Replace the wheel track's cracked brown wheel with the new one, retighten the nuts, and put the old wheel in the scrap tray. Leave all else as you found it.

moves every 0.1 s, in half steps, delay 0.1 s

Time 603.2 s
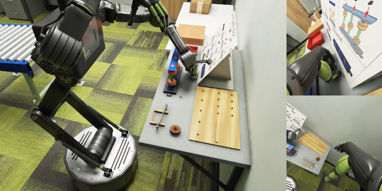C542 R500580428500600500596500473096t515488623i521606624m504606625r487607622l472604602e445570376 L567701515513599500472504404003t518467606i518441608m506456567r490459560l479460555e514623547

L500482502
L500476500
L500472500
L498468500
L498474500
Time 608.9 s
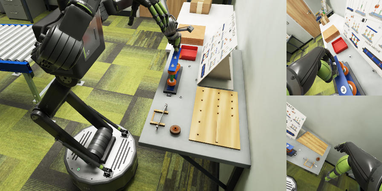C542 R500580428500600500596500473096t515488623i521606624m504606625r487607622l472604602e445570376 L541663525513599501472504404003t517467606i519442608m506456567r490459560l479460554e507593569

hold
L498500500
L498500500
hold
hold
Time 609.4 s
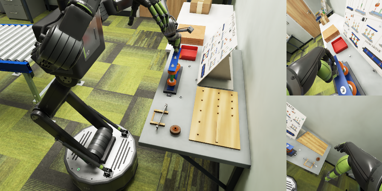C542 R500580428500600500596500473096t515488623i521606624m504606625r487607622l472604602e445570376 L541664525513599500472504404003t517467606i519442608m506456567r490459560l479460554e507593569

hold
L496498499t500499500i500502500
Lt500499500i500501500
Lt500502500i500498500
Lt500505500i500496499
